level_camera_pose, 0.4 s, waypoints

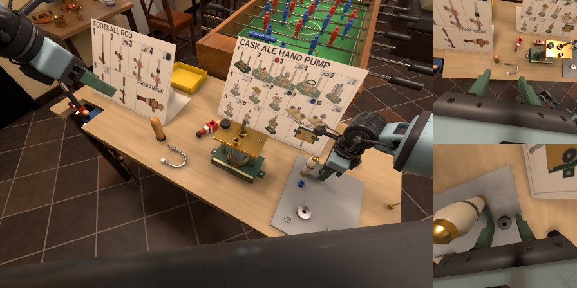R 356 561 296, 0 100 0, 59 1 81, 46. L -250 256 345, 32 87 39, 77 0 -63, 60. Base. Camera 580, 0 81 59, 100 0 0
R589640324500600500559501581046 L437564336532587539577500437060 B500500500

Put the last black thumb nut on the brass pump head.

R589641324500600500559500581036 L438564336 B500499500
